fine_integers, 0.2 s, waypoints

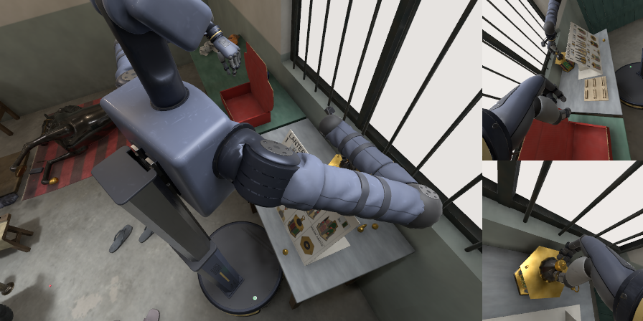R 492 -270 1004, 1 -1 -100, 66 -75 2, 25, tips 15 25 125, 24 65 126, 5 65 125, -10 43 56, -22 42 51. L 471 296 1187, 0 -7 -100, -1 100 -7, 7, tips 16 -31 125, 16 -62 126, 7 -44 74, -10 -40 66, -21 -39 60. Base. Camera -105 -387 1733, 37 48 -79, 67 -73 -14
49200,-27012,100407,29252,11023,98,2531,1482,2482,12470,2376,6518,12611,527,6508,12518,-995,4332,5588,-2182,4186,5117,47055,29593,118695,-85,31371,-1063,679,1555,-3104,12463,1586,-6191,12577,667,-4374,7442,-971,-4001,6599,-2147,-3925,5950,0,0,0

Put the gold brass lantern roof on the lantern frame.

49144,-27075,100358,29254,11190,50,3561,1488,2222,12468,2375,7262,12516,576,7207,12520,-993,4158,6069,-2125,4016,5584,47048,29610,118727,43,31362,-1095,638,1569,-3008,12470,1653,-6274,12582,664,-4378,7367,-976,-4098,6533,-2090,-3939,5892,-1,-1,3
